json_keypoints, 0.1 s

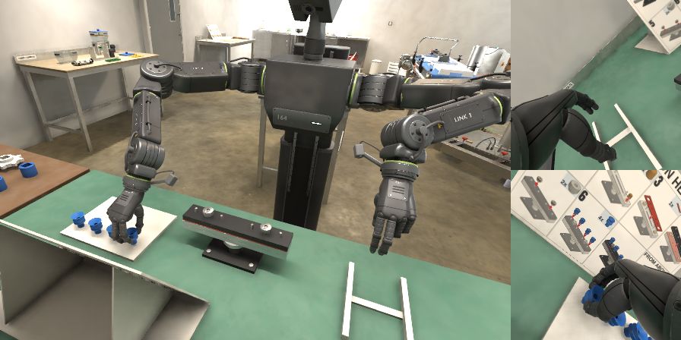R 626 -285 45, 0 0 -100, 100 -6 0, 20, tips 13 23 104, 20 54 105, 5 57 105, -8 35 48, -18 35 43. L 534 253 169, 0 0 -100, -100 -4 0, 66, tips 12 0 105, 20 -78 106, 5 -79 105, -8 -34 55, -18 -33 50. Base. Camera 1001 158 537, -82 -29 -50, -36 93 5
{"right": {"points": [626.3, -285.9, 165.0, 606.3, -284.1, 45.0, 646.6, -286.6, 45.0], "thumb": [12.8, 22.8, 104.0], "index": [19.7, 54.4, 104.6], "middle": [4.8, 57.3, 104.8], "ring": [-8.2, 34.9, 47.9], "little": [-18.1, 34.7, 43.0]}, "left": {"points": [533.5, 252.5, 288.9, 490.8, 251.0, 168.7, 576.9, 254.2, 169.0], "thumb": [12.4, 0.2, 104.6], "index": [19.8, -78.3, 105.5], "middle": [5.2, -78.9, 105.4], "ring": [-8.1, -34.1, 55.2], "little": [-17.9, -32.8, 50.0]}, "base": [0.0, 0.0, 0.000]}

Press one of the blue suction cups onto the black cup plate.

{"right": {"points": [622.1, -270.5, 199.2, 609.4, -269.3, 79.2, 634.8, -270.7, 79.2], "thumb": [12.2, 37.7, 99.1], "index": [19.4, 48.5, 102.7], "middle": [4.8, 48.5, 101.7], "ring": [-9.0, 35.6, 47.2], "little": [-17.9, 34.7, 42.8]}, "left": {"points": [533.1, 252.2, 289.1, 490.5, 250.8, 169.0, 576.5, 254.0, 169.3], "thumb": [12.5, 0.1, 104.7], "index": [19.9, -78.1, 105.5], "middle": [5.1, -79.4, 105.3], "ring": [-8.1, -34.2, 55.2], "little": [-17.5, -33.4, 49.2]}}
